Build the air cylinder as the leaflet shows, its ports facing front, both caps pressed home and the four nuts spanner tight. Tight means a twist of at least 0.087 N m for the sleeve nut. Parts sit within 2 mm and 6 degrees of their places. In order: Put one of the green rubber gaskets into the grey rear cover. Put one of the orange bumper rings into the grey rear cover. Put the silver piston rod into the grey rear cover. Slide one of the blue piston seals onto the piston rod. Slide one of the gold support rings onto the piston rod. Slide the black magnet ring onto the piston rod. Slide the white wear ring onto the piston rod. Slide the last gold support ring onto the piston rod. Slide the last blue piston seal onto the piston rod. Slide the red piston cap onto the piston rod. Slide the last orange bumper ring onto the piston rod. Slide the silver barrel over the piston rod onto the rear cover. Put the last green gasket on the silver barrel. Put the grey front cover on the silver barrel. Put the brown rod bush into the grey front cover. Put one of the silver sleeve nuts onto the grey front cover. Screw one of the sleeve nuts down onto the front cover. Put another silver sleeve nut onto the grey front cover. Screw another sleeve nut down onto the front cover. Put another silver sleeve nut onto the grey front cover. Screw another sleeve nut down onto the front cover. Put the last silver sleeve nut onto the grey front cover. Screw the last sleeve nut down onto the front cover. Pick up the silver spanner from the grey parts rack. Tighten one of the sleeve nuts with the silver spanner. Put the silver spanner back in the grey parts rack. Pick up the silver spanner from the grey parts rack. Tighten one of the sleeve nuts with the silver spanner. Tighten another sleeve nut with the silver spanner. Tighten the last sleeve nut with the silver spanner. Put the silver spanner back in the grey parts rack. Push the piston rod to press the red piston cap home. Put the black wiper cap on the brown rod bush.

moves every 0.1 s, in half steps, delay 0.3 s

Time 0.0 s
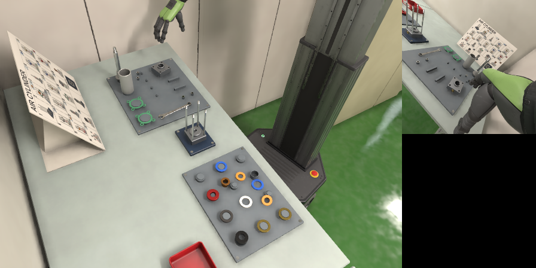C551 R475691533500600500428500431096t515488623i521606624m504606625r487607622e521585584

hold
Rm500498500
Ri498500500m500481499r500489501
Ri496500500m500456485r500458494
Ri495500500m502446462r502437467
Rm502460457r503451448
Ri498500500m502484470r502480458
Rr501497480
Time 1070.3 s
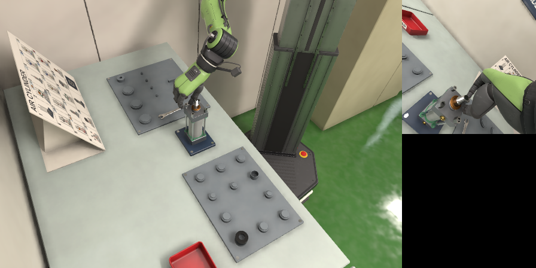C551 R493682424485598515423498436009t515530624i515563625m506543574r490540566e514629508

R503500500508468510500
R503500500508470510500
R503502500509468511500
R504502498509468511500
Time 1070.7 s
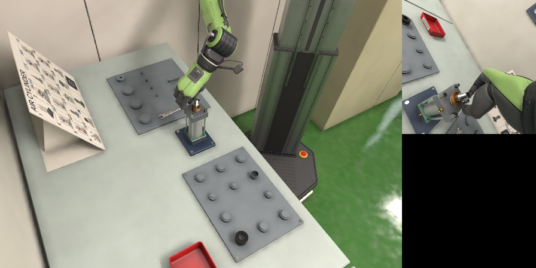C551 R493682424474595516441498419009t515530624i515563625m506543574r490540566e513627510

R504500501509468511500
R504500501509470511500
R504502501508470512500
R504502501508468512500i500501500
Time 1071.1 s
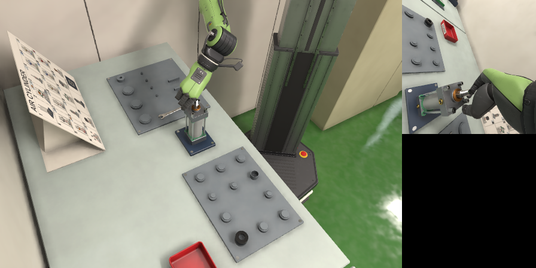C551 R493682424463592515461500408009t515530624i515563625m506543574r490540566e512626513

R503502503508472512500t500501500i500499500
R501502501506480508500t501505499i501495499m500500499r500500499
R503502500503488505500t501500500i500499500m499500500r500501500
Rt501504499i501496499m500500499r500500499
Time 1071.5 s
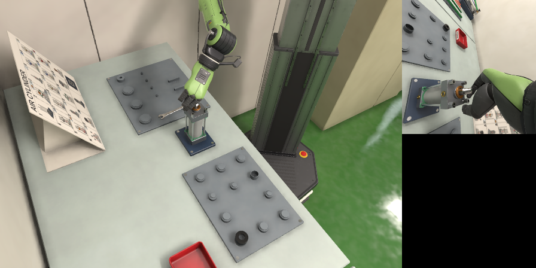C551 R493682424454588512480503402009t515530624i515563625m506543574r490540566e511625514

Rt500500501i500501501m500500501r500500501
R500500500500500500500t500502500i500498500m501500500r500499500
Rt499500501i500500501m500500501r500500501
Rt499503501i500497501
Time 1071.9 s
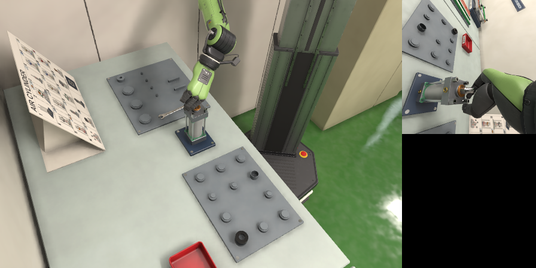C551 R493682424449585509490505401004t516533623i516560624m506544574r490540565e511624515

Ri500497501
Rt500503499i500497499
Rt500502499i500498499
Ri500498499
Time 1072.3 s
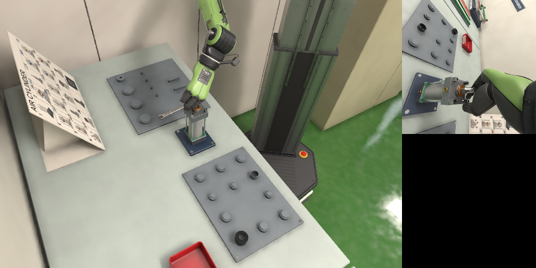C551 R493682424449585509490505401001t515535625i516559626m506543574r490540566e511624515

R500500500499504499500i500497499
R500500500498510496500t500506498i501492497m500500498r500500498
R500498500495520493500t501511497i502488496m500500497r500500497
R500498500494526489500t501513496i502487495m500500497r500500497
R499498499492530488500t502512496m500500497r500500497
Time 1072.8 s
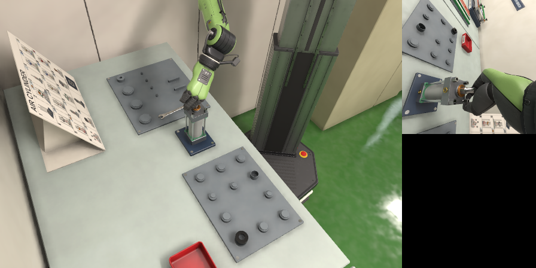C551 R493682424450586510487504401000t515536624i516558625m506544574r490540566e511625515

R499498499489532488500m500500497r500500497
R497498500489532488500m500500497r500500497
R497498500491532489500m500500497r500500497
R499498499491532489500
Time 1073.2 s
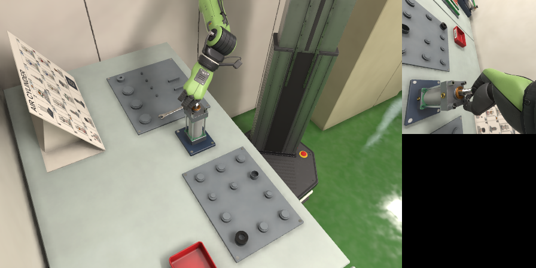C551 R493682424459590514470502405000t514537624i516557625m506544571r490540562e512626513

R499498499491532489500m500500497r500501497
R499498501492532490500
R499498501492532490500m500500497
R499498501491532492500m500500497r500501499
